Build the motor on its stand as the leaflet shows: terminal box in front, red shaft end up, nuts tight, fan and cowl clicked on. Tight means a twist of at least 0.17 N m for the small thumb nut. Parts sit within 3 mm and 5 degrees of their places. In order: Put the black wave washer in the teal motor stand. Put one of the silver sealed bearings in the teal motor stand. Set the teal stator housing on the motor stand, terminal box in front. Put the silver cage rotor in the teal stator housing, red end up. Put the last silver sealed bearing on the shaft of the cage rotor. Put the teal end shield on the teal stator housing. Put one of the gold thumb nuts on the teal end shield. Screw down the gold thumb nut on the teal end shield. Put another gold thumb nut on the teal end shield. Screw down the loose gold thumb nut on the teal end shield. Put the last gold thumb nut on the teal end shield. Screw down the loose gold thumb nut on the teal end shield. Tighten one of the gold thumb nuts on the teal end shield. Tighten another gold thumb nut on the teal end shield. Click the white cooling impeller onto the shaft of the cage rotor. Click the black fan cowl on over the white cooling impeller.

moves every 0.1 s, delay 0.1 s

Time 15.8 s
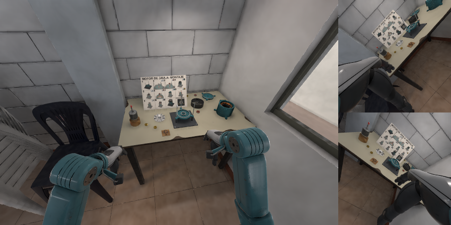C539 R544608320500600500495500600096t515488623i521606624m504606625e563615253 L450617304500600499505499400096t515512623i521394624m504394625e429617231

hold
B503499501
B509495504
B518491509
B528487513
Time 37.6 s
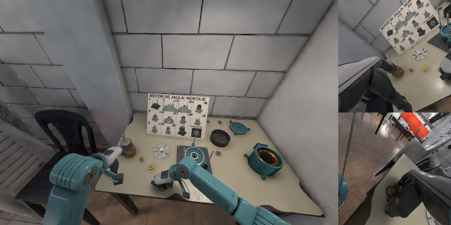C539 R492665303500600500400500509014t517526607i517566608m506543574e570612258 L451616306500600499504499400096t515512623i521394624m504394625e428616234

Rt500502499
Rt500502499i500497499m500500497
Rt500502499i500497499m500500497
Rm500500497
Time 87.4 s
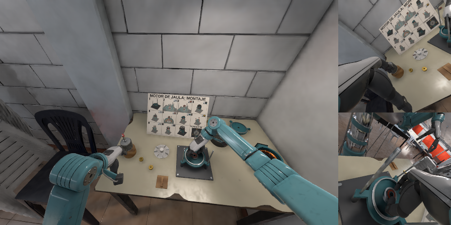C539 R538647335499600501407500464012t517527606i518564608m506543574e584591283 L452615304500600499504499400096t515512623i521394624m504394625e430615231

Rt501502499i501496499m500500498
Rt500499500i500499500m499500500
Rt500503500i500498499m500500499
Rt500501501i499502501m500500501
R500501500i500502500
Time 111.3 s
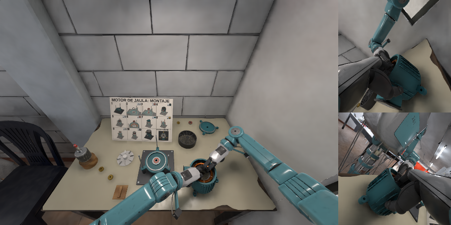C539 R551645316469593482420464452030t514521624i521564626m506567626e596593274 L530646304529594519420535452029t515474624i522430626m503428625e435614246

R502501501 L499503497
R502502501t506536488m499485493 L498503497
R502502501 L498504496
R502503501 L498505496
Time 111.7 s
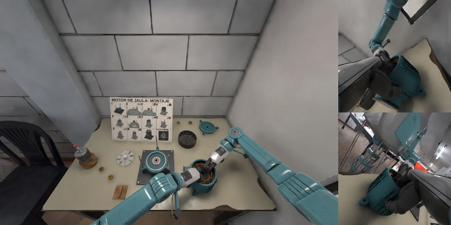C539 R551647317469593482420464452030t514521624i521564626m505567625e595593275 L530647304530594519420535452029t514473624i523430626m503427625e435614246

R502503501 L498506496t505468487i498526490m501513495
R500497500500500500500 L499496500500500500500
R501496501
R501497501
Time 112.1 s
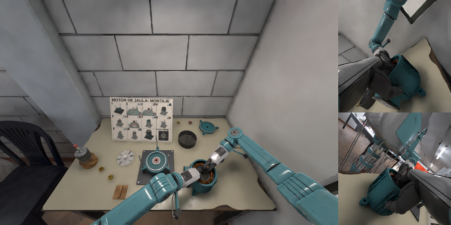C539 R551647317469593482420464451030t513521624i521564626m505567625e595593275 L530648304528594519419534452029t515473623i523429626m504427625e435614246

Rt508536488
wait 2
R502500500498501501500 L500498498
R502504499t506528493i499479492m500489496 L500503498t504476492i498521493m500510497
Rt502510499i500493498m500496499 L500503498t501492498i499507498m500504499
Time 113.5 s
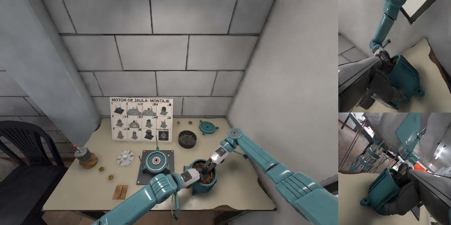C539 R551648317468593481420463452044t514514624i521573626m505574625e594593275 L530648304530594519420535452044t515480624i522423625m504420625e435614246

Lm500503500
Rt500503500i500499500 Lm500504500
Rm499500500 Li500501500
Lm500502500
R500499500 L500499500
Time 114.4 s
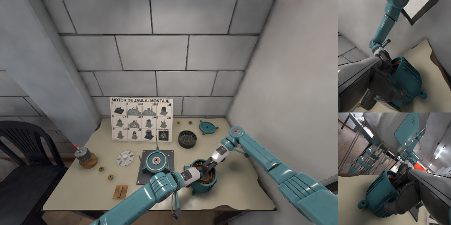C539 R551643317468593481420463452045t515517624i521577625m504577625e596593275 L530644304530594519420535452045t515483625i521423625m504423625e435614247

R490454507500503500500 L495454501500501500500
R480455514500507500500 L488451502500504500500
R470463521500512500500 L477454503500508500500
R462472525500516501500 L469459505499512500500
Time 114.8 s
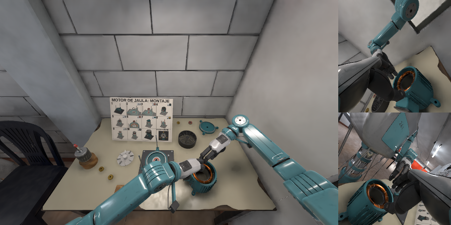C539 R546625321468593484417464458045t515517624i521577625m504577625e599590276 L527625305530593518418536455045t515483625i521423625m504423625e433612252

R456477523500517501500 L462465506499515500500
R453477519500518501500 L458469506499516500500
R451478512500519501500 L454477507499516500500
R449480505501519500500e491506499 L451485507499517500500
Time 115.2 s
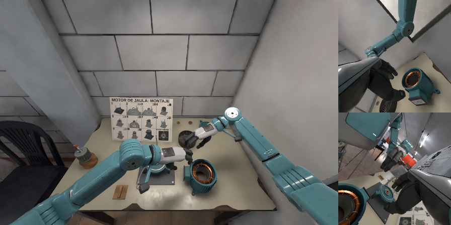C539 R527615330464593492409463480045t515517624i521577625m504577625e593591279 L511611306533594511410535473045t515483625i521423625m504423625e417603263

R448485496501519500500 L449492508499519500500e462475504
R448490489500519501500 L448496509499519500500e470479500
R448496481500519501500 L447498509499519500500
R449499474501519501500 L447499509499519500500
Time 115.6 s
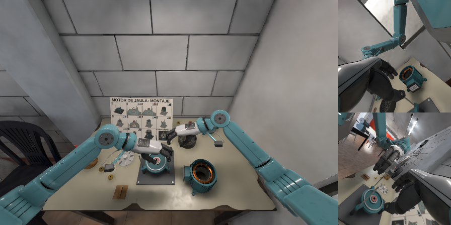C539 R505609328464593502407464506045t515517624i521577625m504577625e589594278 L489608309534594501406535498045t515483625i521423625m504423625e401593265

R451501469501517501500 L447500509499519500500
R454501466501515501500e471523481 L447499509499518500500
R458500465500513500500e466523479 L449499508499518500500
R462499465500513500500e466520479 L453499507499517500500
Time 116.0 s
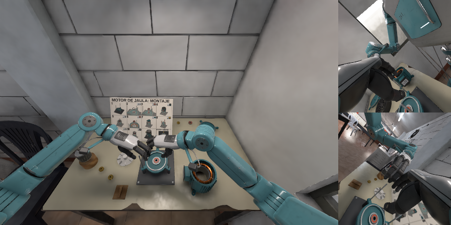C539 R485609316465593511411463527045t515517624i520577625m504577625e579603272 L467607312534594491409535523045t515483625i521423625m504423625e394586266

R468499468500510501500i501500500e476512486 L461499508500513500500
R474500471501507501500e486505495 L469499509500509500500m498501500
R483500483501505500500e492500502 L480501505499507501500
R489501490501502499500m501501500e495499503 L488501504499504501500
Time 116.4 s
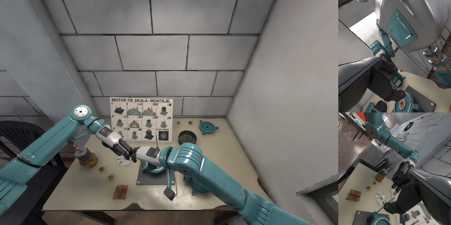C539 R473608304466593516417462541045t515517624i521577625m503576625e569608266 L452606314532593485416536540045t515483625i521423625m504424625e393582269

R495501496500501499500e498499502
L498500501
R500500500500500500500
hold
hold
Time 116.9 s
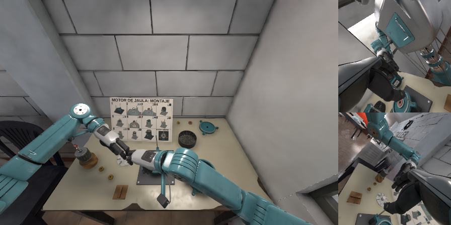C539 R471609303467593517417463542045t515517624i521577625m504577625e567608267 L450607314531594484416535542045t515483625i521423625m504423625e393581271

hold
B500500498
B500502492
B500504484
B501506476
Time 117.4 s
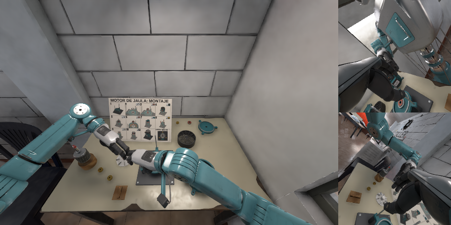C539 R471609303467593517417463542045t515517624i521577625m504577625e567608267 L450607315531594484416535542045t515483625i521423625m504423625e393581271

B501507468
B501509460
B501511452
B501513446
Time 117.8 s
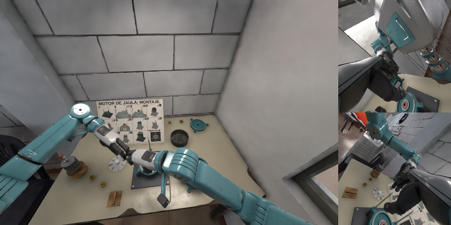C539 R472609303468593518418463543045t515517624i521577625m504577625e567608267 L451607315531594483417535543045t515483625i521423625m504423625e393580271

B502514440
B502515435
B502516430
B502517426
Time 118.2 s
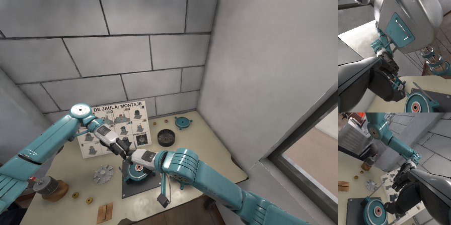C539 R472609303468593518418463544045t515517624i521577625m504577625e567608267 L451607316531594483417535544045t515483625i521423625m504423625e393581271

B503518423
B503518422
B503518421
B503518420
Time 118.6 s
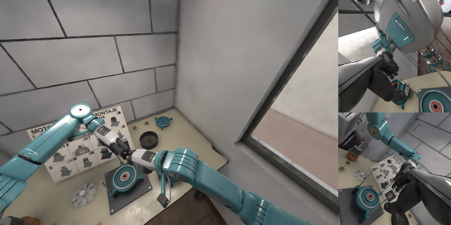C539 R472609304468593518418463544045t515517624i521577625m504577625e568608267 L452607316531594483418535544045t515483625i521423625m504423625e393581271

B502518420
B502518421
B502518424
B503517427
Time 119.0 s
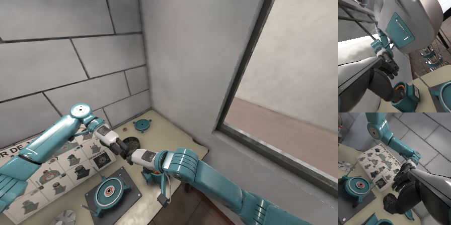C539 R472609303468593518418463544045t515517624i521577625m504577625e567608267 L451607316531594483418535544045t515483625i521423625m504423625e393581271

B503516431
B502515436
B501513441
R500500499 L500500499 B501512447
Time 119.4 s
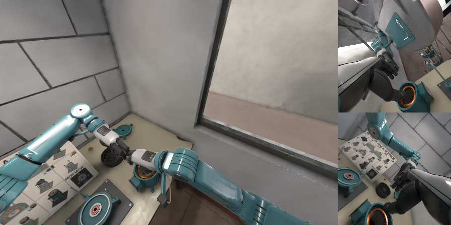C540 R470612302468593518418463544045t515517624i521577625m504577625e565611265 L449610315531594482418535544045t515483625i521423625m504423625e390584271

B501511454
B501509461
B501507469
B501505477
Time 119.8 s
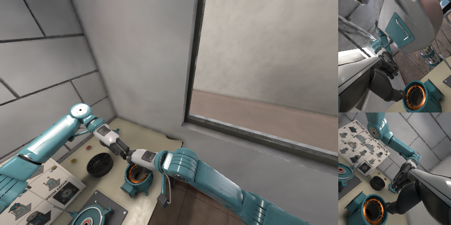C539 R471609303467593518418463543045t515517624i521577625m504577625e568608266 L450607315531594483417535543045t515483625i521423625m504423625e393581271

B500503485
B500502493
hold
hold
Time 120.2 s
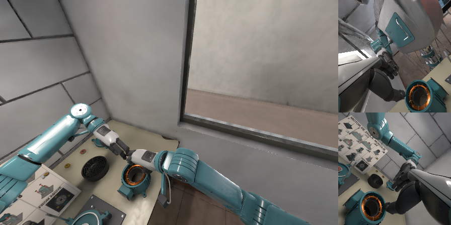C540 R468612302467593518417463543045t515517624i521577625m504577625e565611265 L447610314531594483417535542045t515483625i521423625m504423625e390584271

hold
hold
R500506500 L500507500
R500515501 L499515500
R501528502500499500500 L499528500500499500500
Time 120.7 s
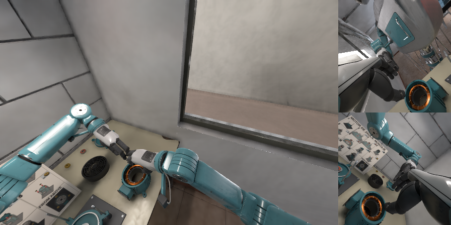C540 R468613302467593518417463543045t515517624i521577625m504577625e565612265 L447611314531594483417535542045t515483625i521423625m504423625e390584271

R501538502 L499539500
R501543502500499500500 L498545500500499499500
R501542502 L498544501
R501537502500499500500 L498538501500499500500
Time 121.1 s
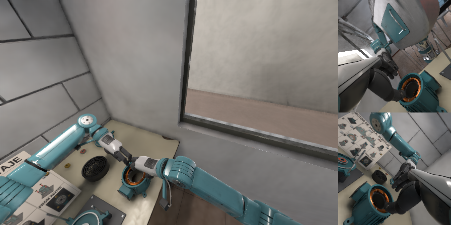C540 R469627303467593517417463542045t515517624i521577625m504577625e569613260 L447626314532593483416536541045t515483625i521423625m504423625e393589269

R501531501 L499532500
R501527501 L499527500
R500525500 L499525500
R500524499 L499524500
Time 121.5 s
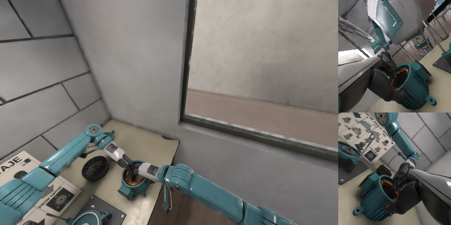C540 R469641303467593517417463541045t515517624i521577625m504577625e571614257 L446640314533593483416537541045t515483625i521423625m504423625e397593268

R500522499 L500523500
R500516500 L500517500
R500510501 L500510501
R500505500 L500505501
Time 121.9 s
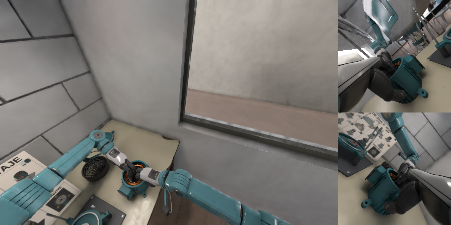C540 R469650303467593517417463541045t515517624i521577625m504577625e570615255 L446650314533593484416536541045t515483625i521423625m504423625e401595269

hold
hold
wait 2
Rt500505500i500495500m500495500 Lt500495500i500505500m500505500
hold
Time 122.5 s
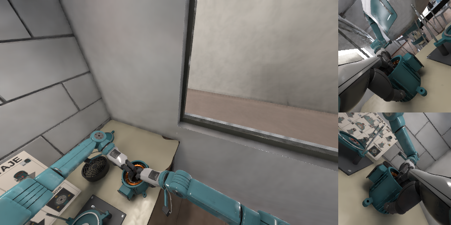C540 R469652303467593517417463541045t515517624i521577625m504577625e570615255 L446651314532593484416536541045t515483625i521423625m504423625e401595270

Ri500495500m500495500 Lt500495500i500505500m500505500
Rt500504500i500496500m500495500 Lt500495500i500505500m500499500
Rt500504500i500501500m500500499 Lt500496500i499500500m500499500
Rt500500499i500499500m500499500 Lt500499500i500501500m500501500
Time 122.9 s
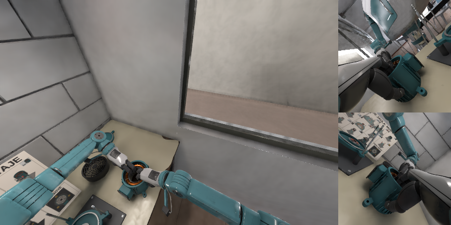C540 R469651303467593517417463541035t515521624i521572625m504572626e570615255 L446651314532593484416536541035t515478625i521428626m504426625e401595270

Rt501513497i500491498m500495498 Lt501486497i499510498m500506499
Rt502526492i499481495m500489497 Lt503473491i499520495m500511497
Rt504535487i499476492m500486495 Lt504464486i499525492m500514496
Lm500513495
Rt503531489i500478493 Lt503465486i500526491m500515495
Rt503531489i500477493m501486496
Rt504533487i500476492m501486495
Rt503531489i500478493m500487496
Rt502524493i500483495m500490497 L500500499500500499500
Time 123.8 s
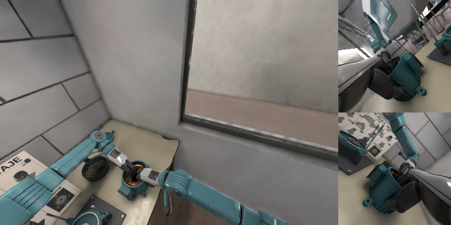C540 R469652303468593516416464541031t515525624i521570625m505571625e570615255 L446651314532594484416535541030t516474624i522430626m504428625e401595270

R500500500t502523493
hold
L500499500
R500497500 L500496500
R500492500 L500491500
R500482500t502525492i499482495m500489496 L500483500
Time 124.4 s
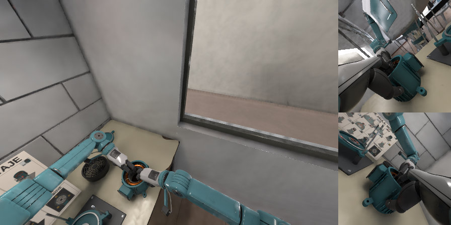C540 R469651303468593516416464541031t515524624i521570625m505571625e570615255 L446651314532594484416535540030t515475624i522430626m504429625e401595269

R501472500t503529490i499480494m500488496 L499472500e488491499
R500462500t504533488i499478492m500487495 L499463500
R501454500t505534487i499477492 L499454501
R501451499m500486495 L500451501
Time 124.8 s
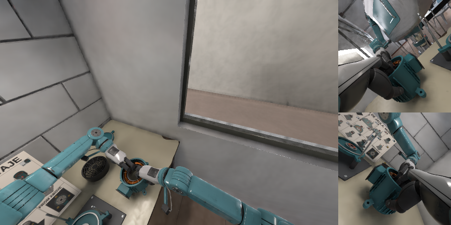C540 R469643303468593516416464541031t515524624i521570625m505571625e570614256 L446642314531594485416535541030t515475624i522430626m504429625e397593268

R501451499i500477492 L500451500
R500452499 L499453500
R500452500 L499452500
R500454500 L499453500
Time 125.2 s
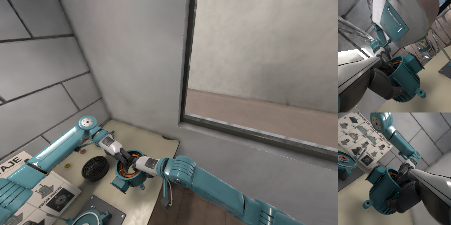C540 R469624303468593516416464541031t515524624i521570625m505571625e569613262 L446624314532594485416535541030t514475624i522430626m504429625e392588268

R500455500 L500454500
R500459499 L500458500
R501464500501500502500e496488520 L500462500e495487507
R501471500e502485522 L501469500e496489506
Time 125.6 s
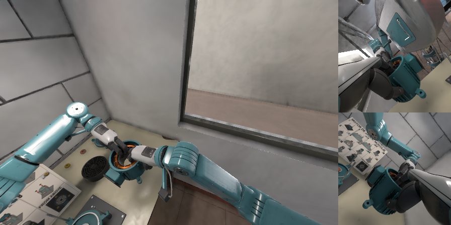C540 R469607303468593516416464541031t515524624i521569625m505570625e564609269 L446606314532594485416535541030t514475624i522431625m504429625e390583270

R501477500e502488518 L501476500e498492504
R501484499e500493509 L501483499e499496503
R500489499 L500488499e499498501
Le500499501
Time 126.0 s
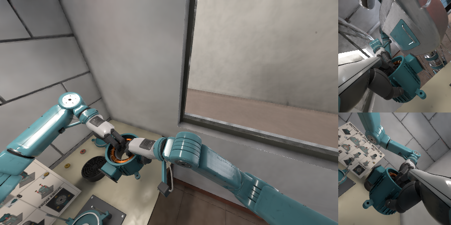C540 R469598303468593517416464541031t515524624i521569625m505570625e564604277 L446597314531594485416535541030t514476624i522431625m504429625e388580272

R500496500 Lt505463485i498524491m501513495
hold
hold
hold
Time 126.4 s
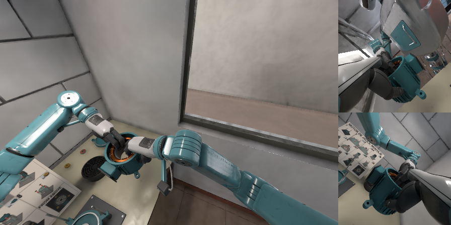C540 R469597303468593517416464541031t515524624i521569625m505570625e563604277 L446596314531594485416535541030t514476624i521431625m505429625e388579272

B499501505
R501497499 B498502514
B497503525
B495505534
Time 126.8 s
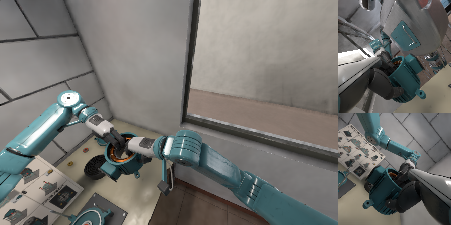C539 R470594303467593516415464539031t515524624i521569625m505570625e565600279 L447593314532594485415535539030t514476624i521431625m505429625e391576272

B493506543
B492507551
B492508558
B491509564
